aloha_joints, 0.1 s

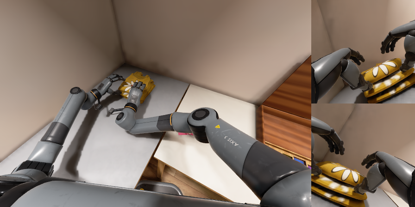R joints 67 -3 -104 58 -14 -92 134, 611 171 868, 82 0 -57, 56 -23 80, 70, tips 16 4 124, 28 90 125, 6 91 124, -16 91 121. L joints 6 37 2 89 122 -37 -71, 643 281 870, 59 -57 -57, -56 21 -80, 71, tips 17 -3 124, 28 -90 125, 6 -90 125, -17 -91 121. Torso joints 622. Base. Camera 125 8 1371, 62 7 -78, 11 -99 0
[0.111, 0.654, 0.038, 1.545, 2.122, -0.641, -1.233, 0.74, 0.017, -0.003, 0.124, 0.028, -0.090, 0.125, 0.006, -0.090, 0.125, -0.017, -0.091, 0.121, 1.163, -0.056, -1.822, 1.019, -0.249, -1.598, 2.340, 0.72, 0.016, 0.004, 0.124, 0.028, 0.090, 0.125, 0.006, 0.091, 0.124, -0.016, 0.091, 0.121, 0.622, 0.000, 0.000, 0.000]

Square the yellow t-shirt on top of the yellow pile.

[0.119, 0.645, 0.039, 1.528, 2.121, -0.649, -1.243, 0.75, 0.017, -0.003, 0.124, 0.027, -0.091, 0.125, 0.006, -0.091, 0.125, -0.016, -0.092, 0.121, 1.155, -0.064, -1.830, 0.992, -0.251, -1.583, 2.351, 0.77, 0.017, 0.000, 0.124, 0.027, 0.091, 0.125, 0.006, 0.091, 0.124, -0.016, 0.092, 0.121, 0.622, 0.000, 0.000, 0.000]
